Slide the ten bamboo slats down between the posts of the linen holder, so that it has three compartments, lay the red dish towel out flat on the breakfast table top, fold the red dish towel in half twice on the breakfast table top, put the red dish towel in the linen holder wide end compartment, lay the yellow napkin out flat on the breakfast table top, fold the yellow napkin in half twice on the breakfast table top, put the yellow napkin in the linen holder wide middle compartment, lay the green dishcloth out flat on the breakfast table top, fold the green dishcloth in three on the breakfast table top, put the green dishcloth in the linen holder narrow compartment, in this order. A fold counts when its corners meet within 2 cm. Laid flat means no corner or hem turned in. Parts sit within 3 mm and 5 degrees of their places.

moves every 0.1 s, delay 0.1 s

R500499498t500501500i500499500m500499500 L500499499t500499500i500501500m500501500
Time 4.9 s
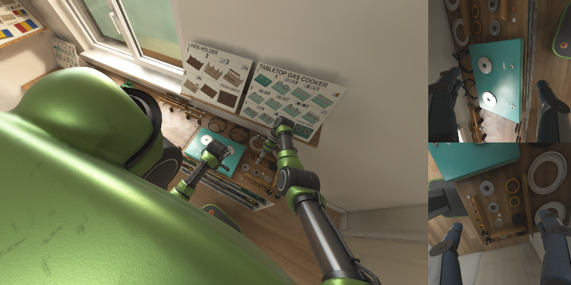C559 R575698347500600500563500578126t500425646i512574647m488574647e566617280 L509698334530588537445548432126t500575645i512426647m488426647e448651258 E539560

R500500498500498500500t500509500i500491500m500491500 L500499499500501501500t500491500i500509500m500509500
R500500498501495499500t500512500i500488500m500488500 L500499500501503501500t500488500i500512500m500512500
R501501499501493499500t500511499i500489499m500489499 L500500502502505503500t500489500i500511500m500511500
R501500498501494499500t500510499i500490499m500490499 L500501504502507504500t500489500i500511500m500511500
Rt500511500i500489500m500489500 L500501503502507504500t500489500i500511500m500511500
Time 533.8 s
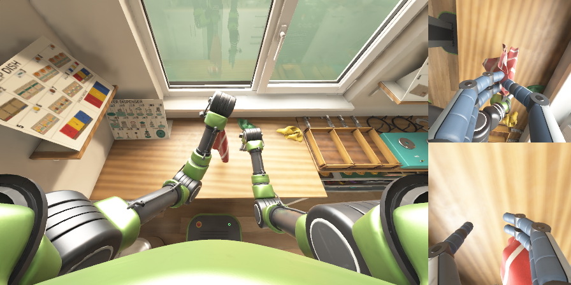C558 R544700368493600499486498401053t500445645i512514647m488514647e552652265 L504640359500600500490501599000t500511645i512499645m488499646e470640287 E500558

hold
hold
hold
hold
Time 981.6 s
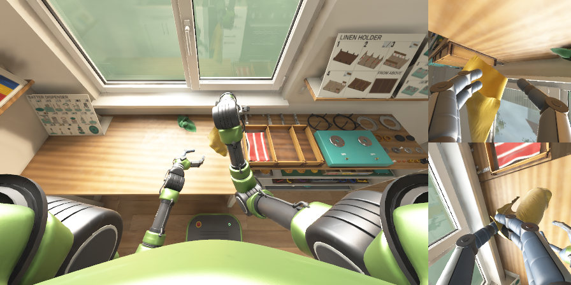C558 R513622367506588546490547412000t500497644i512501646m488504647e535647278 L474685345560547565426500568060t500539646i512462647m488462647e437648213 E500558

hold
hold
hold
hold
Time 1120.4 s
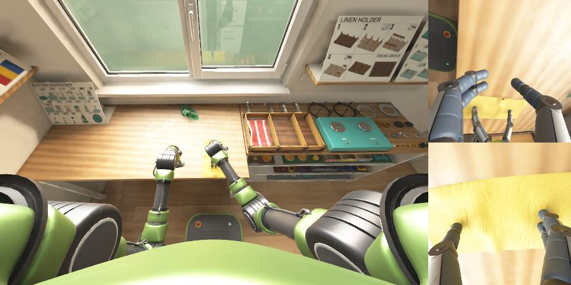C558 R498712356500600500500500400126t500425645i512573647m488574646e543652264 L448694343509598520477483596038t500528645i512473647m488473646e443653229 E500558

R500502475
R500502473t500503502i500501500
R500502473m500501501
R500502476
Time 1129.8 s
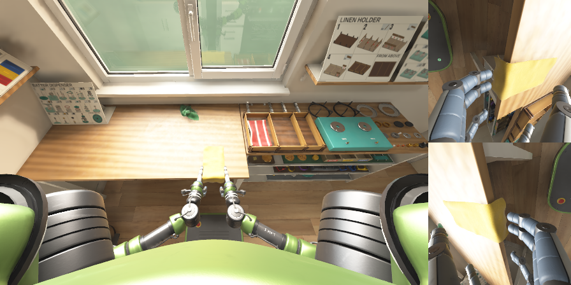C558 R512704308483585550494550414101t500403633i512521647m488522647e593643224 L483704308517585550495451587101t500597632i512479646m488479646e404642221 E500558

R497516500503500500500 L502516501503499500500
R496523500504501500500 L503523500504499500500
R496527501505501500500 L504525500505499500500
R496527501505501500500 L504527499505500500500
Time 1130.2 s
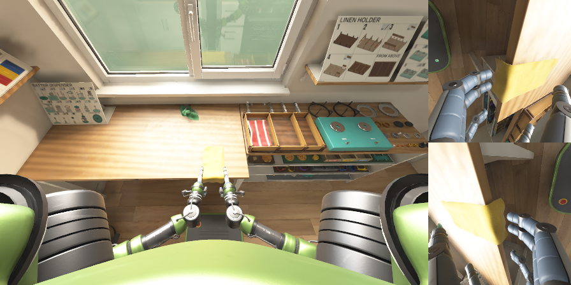C558 R512708308484584552494552415101t500403633i512521647m488522647e593644226 L483708308517584552494448585101t500597632i512479646m488479646e405643223 E500558

R496527501505501500500 L504527498505499500500
R496527500504501500500 L504528499504499499500
R495525500504500501500 L504527500504499499500
R497519500 L502520501503500500500
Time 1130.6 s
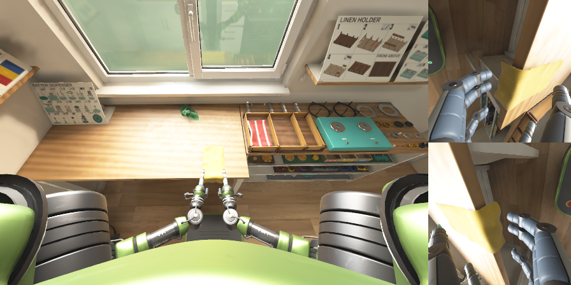C558 R510716308484581557493556418101t500403633i512521647m488522647e590646230 L485716308516581556493444583101t500597632i512479646m488479646e407645227 E500558

R498510499502500500500 L502511501502500500500
hold
R500501499
hold
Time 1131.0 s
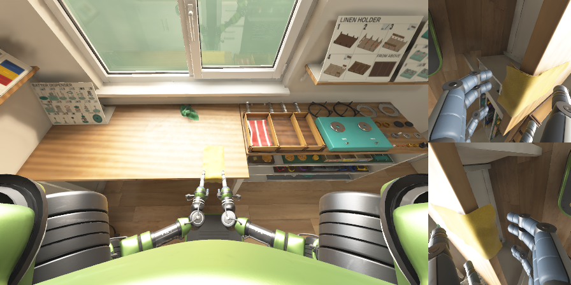C558 R510721308484579559492559419101t500403633i512521647m488522647e588647232 L485722308516579559493442581101t500597632i512479646m488479646e409646229 E500558

hold
R500504500 L500503499501500500500
R500508501502501500500 L500506500502499501500
R500514503503501499500 L500512502503499501500
R499518505504502498500 L500515505504498502500
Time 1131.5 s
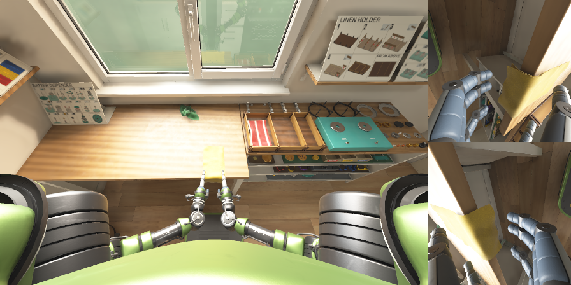C558 R510722308484579559492559420101t500403633i512521647m488522647e587647232 L485722308516579559493441581101t500597632i512479646m488479646e409647230 E500558

R499518508505502498500 L500515507505498502500
R499516510505502498500 L500513509505498502500
R499511514505501498500 L500509513505499502500
R500507517 L501505517
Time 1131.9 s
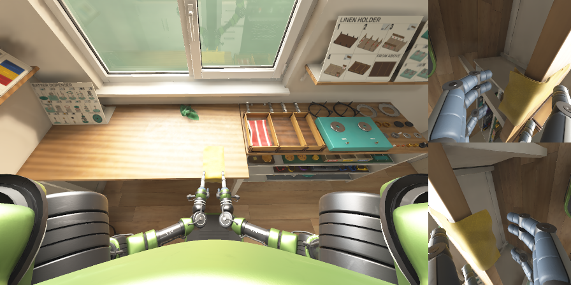C558 R509727311487576564492563423101t500403633i512521647m488522647e582649234 L485727310513576563492437577101t500597632i512479646m488479646e413648232 E500558

R501503524502501499500 L502502523502499501500
R502501529 L501501527
R501500533501501500500 L501500532501499500500
R500499533 L500500533501500500500
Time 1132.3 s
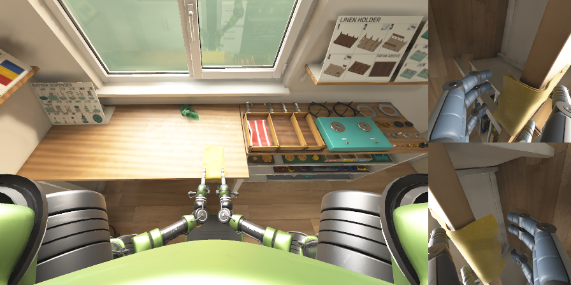C558 R510729318489574566492565425101t500403633i512521647m488522647e577651233 L485728317512575566492435576101t500597632i512479646m488479646e419650231 E500558

R500499528502500500500 L499500529
R500498521 L499499522501500500500
R501498511 L499497513501500500500
R500496505 L500494507
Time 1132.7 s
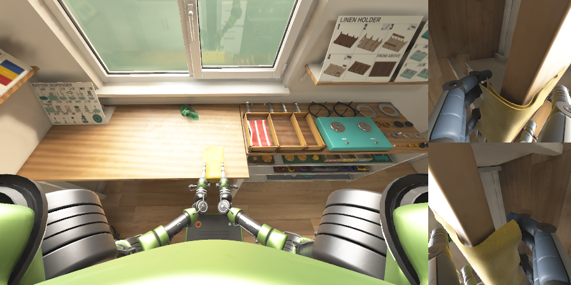C558 R509729327489574567492566425101t500403633i512521647m488522647e571652232 L485728326512574566492434575101t500597632i512479646m488479646e425651230 E500558

R500494501 L500491502
R499493499 L499490499
R500493493499500500500 L500491493
R500493488 L500492488499500500500
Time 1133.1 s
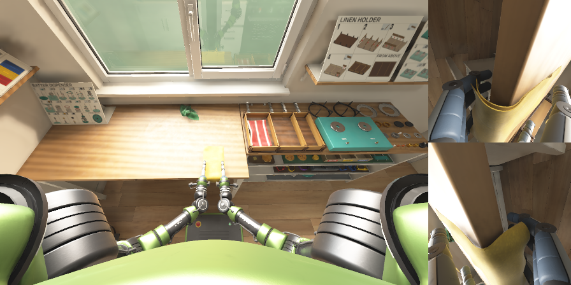C558 R510728328489573567492567426101t500403633i512521647m488522647e571652232 L485727328512574566492434575101t500597632i512479646m488479646e425651229 E500558

R501492483498500500500 L500494484
R501492482498500500500 L499493483498500500500
R500491484497500500500 L500493485497500500500
R500491487497499500500 L500492488497501500500
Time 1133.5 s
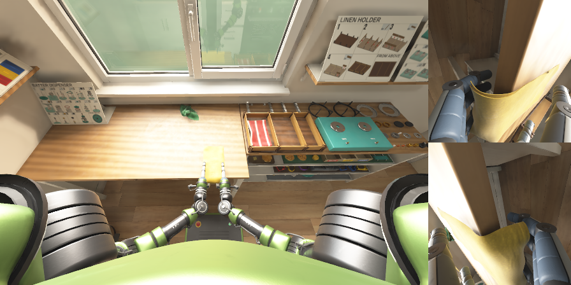C558 R510725324489574566492565425101t500403633i512521647m488522647e575651231 L485724324512575566492435575101t500597632i512479646m488479646e422650228 E500558

R500492490 L500493492497501500500
R500494494498499500500 L501494495
R500496496
R500498498499500500500 L500498499499500500500
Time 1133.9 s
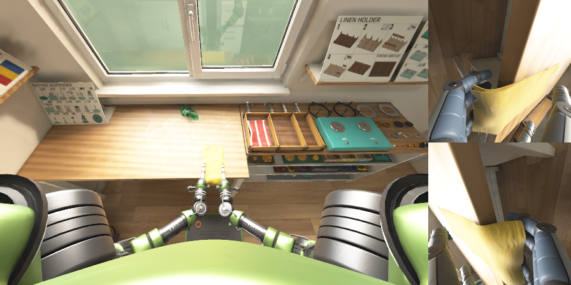C558 R510723321488576564492563423101t500403633i512521647m488522647e578650230 L485722321512576563493437577101t500597632i512479646m488479646e419649227 E500558

hold
hold
hold
hold
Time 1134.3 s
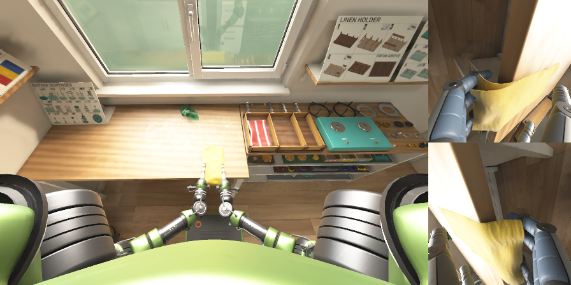C558 R510722320488577563492562422101t500403633i512521647m488522647e578650230 L485721321512577563493438578101t500597632i512479646m488479646e418649227 E500558

hold
R500498499 L500498497
R500496497 L500497495
R500493495499500500500 L500495492499500500500
R500491494498500500500 L500493490498500500500
R500488494 L500490490
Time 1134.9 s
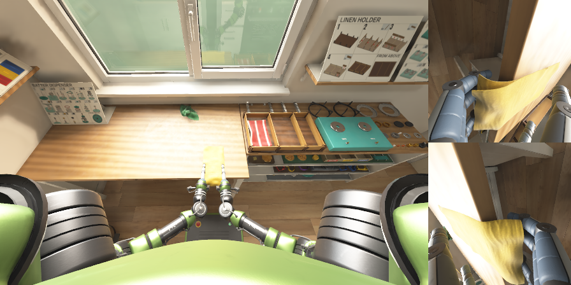C558 R510721320488577563492562422101t500403633i512521647m488522647e579650230 L485721320512577562493438578101t500597632i512479646m488479646e417649227 E500558

R500486494497499500500 L500488491497501500500
R500485495497499500500 L500486494497501500500
R500484497497499500500 L499484496497501500500
R501483499497500500500 L499482497497500500500
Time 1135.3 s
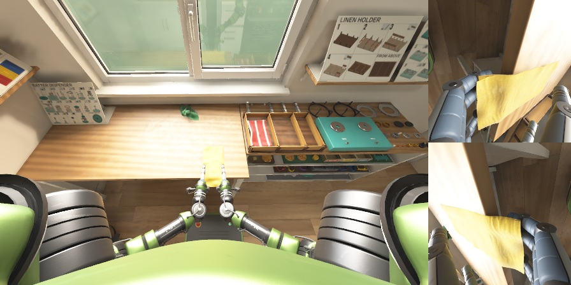C558 R510718318488579560493560420101t500403633i512521647m488522647e582649229 L485717317513579560493440580101t500597632i512479646m488479646e414648226 E500558

R501481500 L499481498
R501482500498500500500 L499483499498500500500
R500485500 L500486500
R500490500
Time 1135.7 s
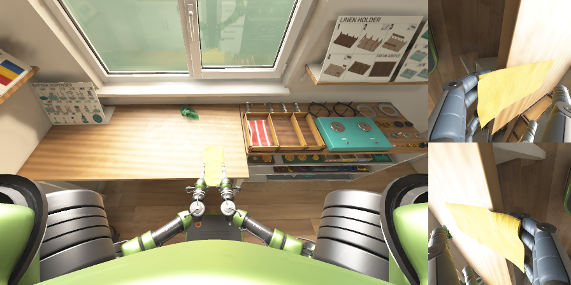C558 R510712318488580558493558419101t500403633i512521647m488522647e583648227 L485712316513581558493443582101t500597632i512479646m488479646e412647224 E500558

L501495500
hold
hold
hold
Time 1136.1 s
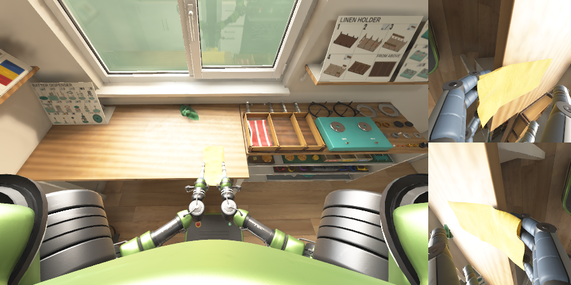C558 R510710318488581558493557418101t500403633i512521647m488522647e584647226 L485710316513581557493443582101t500597632i512479646m488479646e412646224 E500558

Lt500489508i500502500m500502500
Lt500478512
L500500500t500482509
Lt500473510
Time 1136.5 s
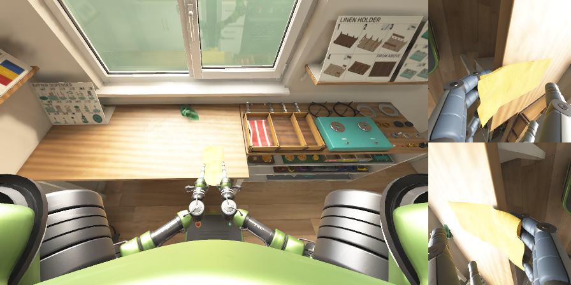C558 R510710318488581558493557418101t500403633i512521647m488522647e584647226 L485710316513581557493443582085t500582642i512480646m488480646e412646224 E500558

Lt500467508
Lt500467506
Lt500467501
Lt500467497
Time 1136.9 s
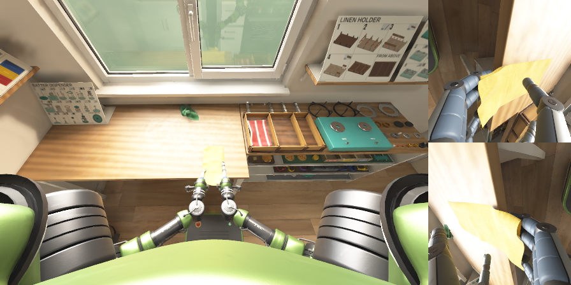C558 R510710318488581558493557418101t500403633i512521647m488522647e584647226 L485710317513581557493443582048t500546651i512481646m488481646e412646224 E500558

Lt500468494
Lt500472492
Lt500482494
hold
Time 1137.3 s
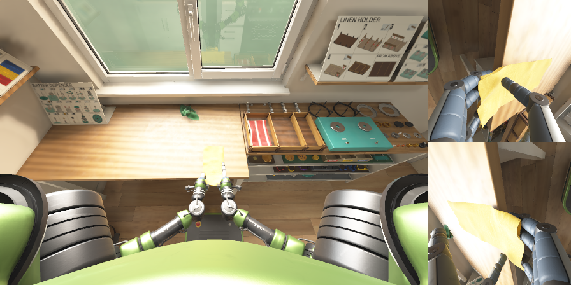C558 R510710318488581558493557418101t500403633i512521647m488522647e584647226 L485710317513581557493443582010t500508644i512481646m488481646e412646224 E500558

hold
hold
hold
Rt500510507i500498500m500498500
Rt500522513
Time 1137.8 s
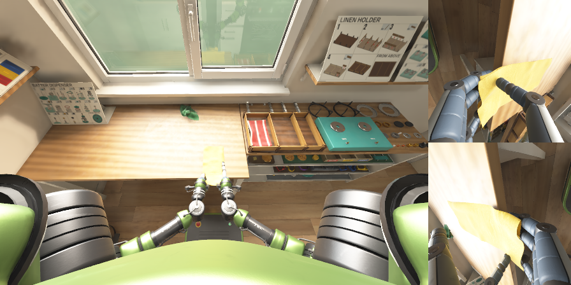C558 R510710318488581558493557418101t500403633i512521647m488522647e584647226 L485710317513581557493443582005t500502642i512481646m488481646e412646224 E500558

Rt500514508
Rt500523510
Rt500533510
Rt500533508
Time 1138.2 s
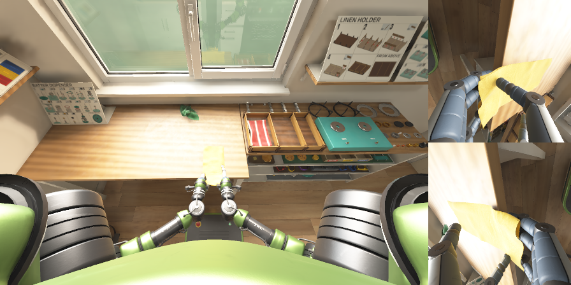C558 R510710318488581558493557418075t500428647i512520647m488520647e584647226 L485710317513581557493443582005t500502642i512481646m488481646e412646224 E500558

Rt500533504
Rt500533499
Rt500533496
Rt500527494
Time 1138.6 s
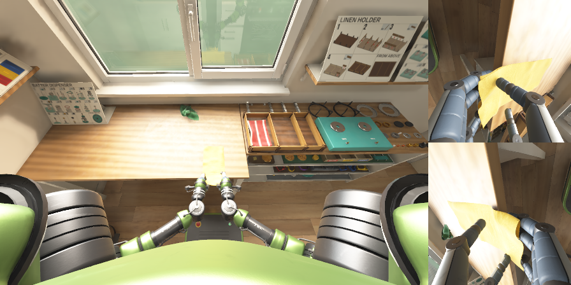C558 R510710318488581558493557418031t500472652i512520647m488520647e584647226 L485710317513581557493443582005t500502642i512481646m488481646e412646224 E500558

Rt500519492
Rt500513493
hold
hold
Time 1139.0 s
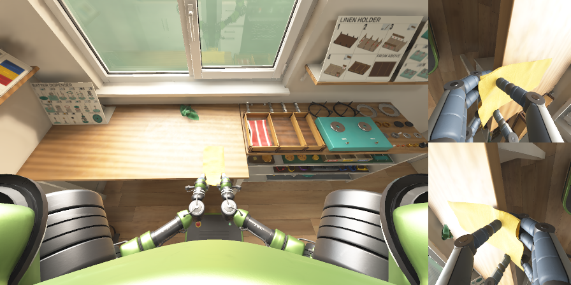C558 R510710318488581558493557418006t500496644i512520647m488520647e584647226 L485710317513581557493443582005t500502642i512481646m488481646e412646224 E500558

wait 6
R499500495t500499503i500495500m500494500 L501500495t500502503i500505500m500504500
R499501491 L501501491
R499501491i500495500m500494500 L501501490t500500502i500505500m500504500
R499501494t500501501i500495500m500494500 Lt500497501i500505500m500504500
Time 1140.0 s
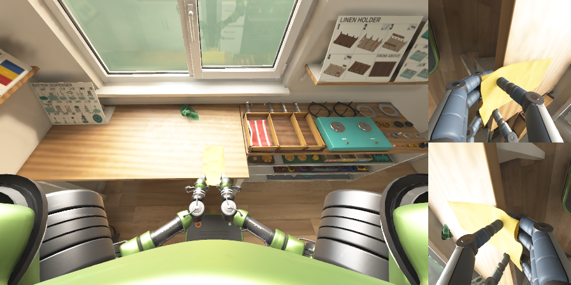C558 R510710317488581558493557418002t500497645i512516647m488516647e585647227 L485710316513581557493443582003t500504644i512484646m488483646e411646224 E500558

Ri500495500m500494500 Li500505500m500504500
Ri500494500m500494500 Li500505500m500504500
Ri500494499m500493499 Li500505500m500504500
Ri500493499m500492499 Li500506500m500505500
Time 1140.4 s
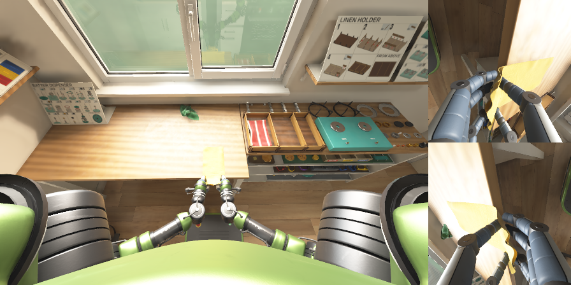C558 R509710315488581558493557418000t500497646i512513647m488511648e585647228 L485710314513581557493443582000t500502646i512488647m488487646e410646225 E500558

Ri500493499m500492499 Li500506500m500505500
Rt500503499m500491499 Li500507499m500506500
Ri500493499 Li500508499m500507499
Ri500492499m500496498 Li500508499m500507499
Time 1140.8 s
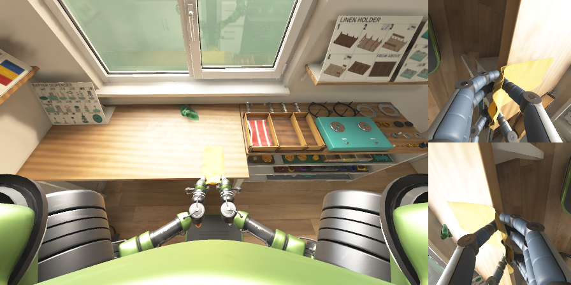C558 R509710315488581558493557418000t500495647i512508648m488508649e585647228 L485710314513581557493443582000t500504647i512492648m488490648e410646225 E500558

Rt500506497i500496498m500493497 Lm500508499
Rt500517491i500488494m500484493 Li500504498m500508499
Rt500527484i500480489m500476488 Lt500490496i500509496m500508497
Rt500533477i500474485m500470483 Lt500479488i500518491m500516491
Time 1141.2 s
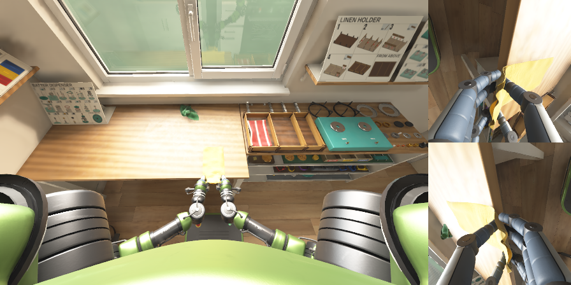C558 R509710315488581558493557418000t500494647i512507648m488507649e585647228 L485710314513581557493443582000t500506648i512494649m488493649e410646225 E500558

Rm500471483 Lt500469480i500526486m500524486
Rt500532478 Lt500467477i500528483m500526484
Li500528484m500525485
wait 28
R501496501498500500500 L500497502498500500500
R502493503496500500500 L500493504496500500500
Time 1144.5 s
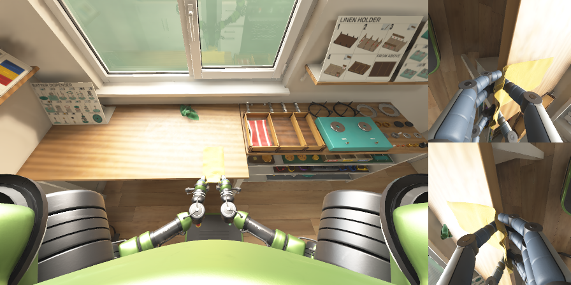C558 R509710315488581558493557418000t500496646i512506647m488505648e585647228 L485710314513581557493443582000t500504646i512495648m488494647e410646225 E500558

R502488506493500500500 L500488508493500500500
R502484509491500500500 L499484511491500501500
R502481513489499500500 L498481515489500500500
R502481516489499500500 L497481517489501500500
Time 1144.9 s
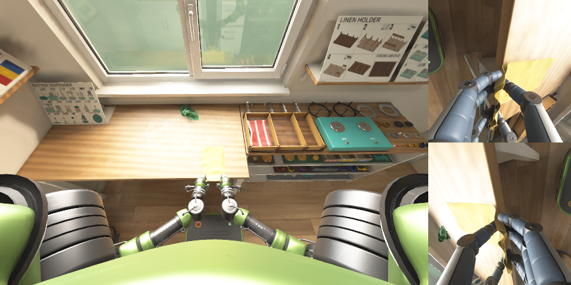C558 R510707317488584553493552415000t500496646i512506647m488505648e584647225 L485708316513584552493448585000t500504646i512495648m488494647e412646223 E500558

R501481519488499500500 L497482519488501500500
R502482521487499500500 L498483520487502500500
R502483522485498500500 L498483522485502501500m500525486
R502484524484498500500i500476486 L499483524484502501500
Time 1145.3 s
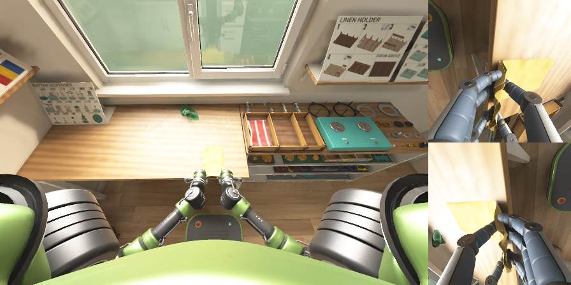C558 R510702322487590541494541409000t500496646i512506647m488505648e577649223 L485702321513590541494460591000t500504646i512496648m488494647e420648221 E500558

R502486526483498500500 L499485526483502501500
R502488528483497500500 L499488528483502500500
R501491530483497499500m500472484 L499492529483503500500
R500493531483497499500 L499495530483503500500
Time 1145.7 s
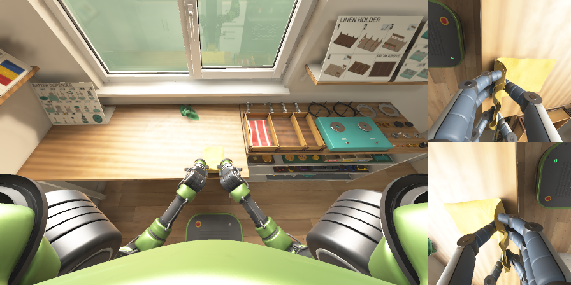C558 R510697329486596524496524403000t500496646i512506647m488505648e566652228 L485697329514596524496476597000t500504646i512496648m488494647e431652226 E500558

R499495531483497499500 L499497530483503501500
R499497531483498500500 L500498530483503501500
R499498531483498500500 L500498530483502501500
R500499530483498500500 L500498530483502500500
